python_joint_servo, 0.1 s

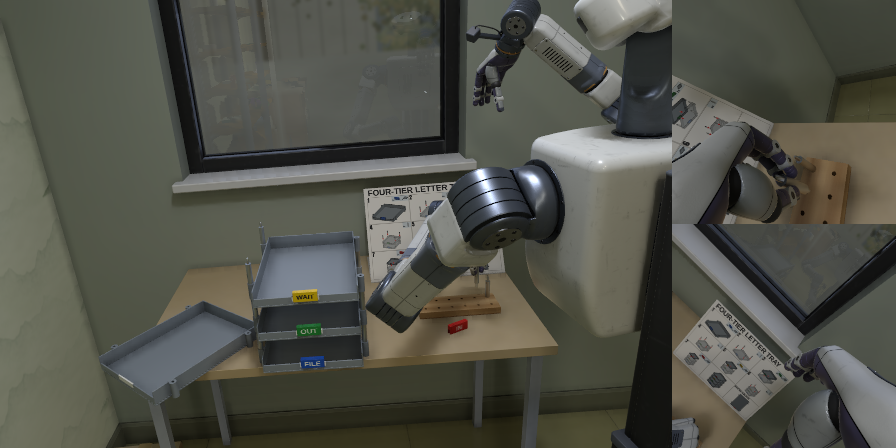R joints 95 12 -50 81 51 -112 50, 608 -47 553, 0 0 -100, 100 0 0, 96, tips 15 -12 123, 21 106 124, 4 106 125, -13 107 122, -28 104 102. L joints 37 16 -44 90 47 -68 -16, 563 -3 127, 3 -4 -100, -52 85 -5, 5, tips 16 -36 124, 23 -56 125, 6 -55 126, -10 -41 60, -21 -39 54. Torso joints 755. Base. Camera -579 564 761, 92 -16 -36, -20 -98 -8
right.servo_j([1.661, 0.215, -0.878, 1.414, 0.896, -1.950, 0.869])
right.gripper.move(0.096)
right.move_thumb(0.015, -0.012, 0.123)
right.move_index(0.021, 0.106, 0.124)
right.move_middle(0.004, 0.106, 0.125)
right.move_ring(-0.013, 0.107, 0.122)
right.move_little(-0.028, 0.104, 0.102)
left.servo_j([0.648, 0.287, -0.759, 1.571, 0.825, -1.179, -0.274])
left.gripper.move(0.005)
left.move_thumb(0.016, -0.036, 0.124)
left.move_index(0.023, -0.056, 0.125)
left.move_middle(0.006, -0.055, 0.126)
left.move_ring(-0.010, -0.041, 0.060)
left.move_little(-0.021, -0.039, 0.054)
torso.move(0.755)
base.move(0.000, 0.000, 0.000)

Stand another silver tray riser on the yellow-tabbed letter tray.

left.servo_j([0.682, 0.361, -0.697, 1.597, 0.891, -1.227, -0.281])
left.gripper.move(0.000)
left.move_thumb(0.016, -0.044, 0.122)
left.move_index(0.023, -0.053, 0.124)
left.move_middle(0.006, -0.050, 0.123)
left.move_ring(-0.010, -0.041, 0.058)
left.move_little(-0.021, -0.040, 0.053)
